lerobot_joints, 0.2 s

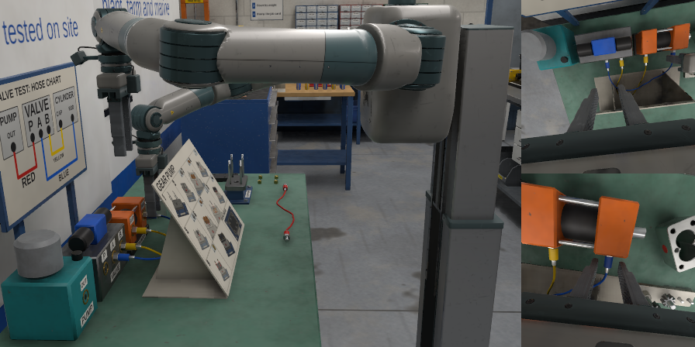R joints 75 21 -92 74 -102 79 54, 690 -109 79, 0 1 -100, 0 -100 -1, 40. L joints 94 30 -86 86 93 -96 -123, 674 161 324, 0 0 -100, 0 -100 0, 40. Torso joints 803. Base. Camera 307 1303 607, 6 -96 -29, -100 -5 -2
{"right_j1.pos": 75.0, "right_j2.pos": 20.8, "right_j3.pos": -91.9, "right_j4.pos": 74.1, "right_j5.pos": -101.8, "right_j6.pos": 78.8, "right_j7.pos": 54.4, "right_grip.pos": 31, "left_j1.pos": 93.8, "left_j2.pos": 29.6, "left_j3.pos": -85.6, "left_j4.pos": 86.4, "left_j5.pos": 92.5, "left_j6.pos": -96.4, "left_j7.pos": -122.7, "left_grip.pos": 31, "t1.pos": 803.1, "forward.pos": 0.0, "left.pos": 0.0, "turn_left.pos": 0.0}

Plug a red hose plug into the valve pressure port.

{"right_j1.pos": 77.5, "right_j2.pos": 21.8, "right_j3.pos": -91.0, "right_j4.pos": 76.9, "right_j5.pos": -100.2, "right_j6.pos": 81.6, "right_j7.pos": 55.7, "right_grip.pos": 31, "left_j1.pos": 93.8, "left_j2.pos": 29.6, "left_j3.pos": -85.6, "left_j4.pos": 86.4, "left_j5.pos": 92.5, "left_j6.pos": -96.4, "left_j7.pos": -122.7, "left_grip.pos": 31, "t1.pos": 803.1, "forward.pos": 0.0, "left.pos": 0.0, "turn_left.pos": 0.0}
